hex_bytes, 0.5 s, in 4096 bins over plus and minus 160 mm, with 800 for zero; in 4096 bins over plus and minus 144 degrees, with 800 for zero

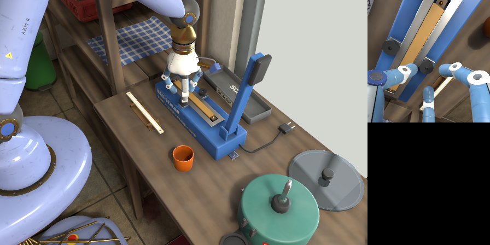R -2 643 729, -1 100 0, -80 -1 -59, 39, tips 0 -28 146, 23 13 146, -24 13 146. Base. Camera 1562, 0 73 69, 100 0 0

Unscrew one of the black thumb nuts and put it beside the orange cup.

80C7F08F38037FE8A1B49800800800800800800800800800800800800
